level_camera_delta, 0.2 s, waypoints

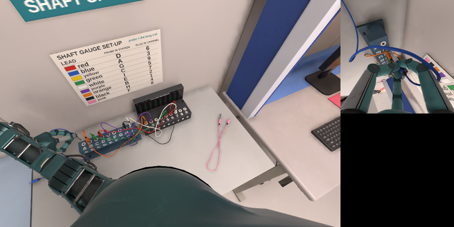R -431 635 305, 32 71 63, 13 -69 71, 2, tips 0 -2 147, 11 7 152, -11 7 152. Base. Camera 1675, 0 83 56, 100 0 0

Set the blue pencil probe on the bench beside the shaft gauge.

R502511503496510505498t500502499i481489489m518490490 B500500500
